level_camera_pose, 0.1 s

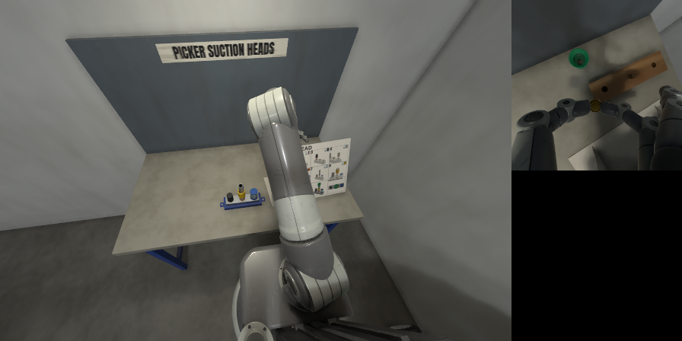R 181 683 760, 19 94 28, 93 -8 -35, 14, tips 0 -22 158, 30 111 168, 0 16 160, -30 110 168. Base. Head -7 52. Camera 819, 0 78 62, 100 0 0
R545671440519594528593492465014t500500500i500500500m500500500r500500500 B500500500 E500500

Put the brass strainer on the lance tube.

R536659436521594528597485479000t500503499i500499500m500496498r500499502
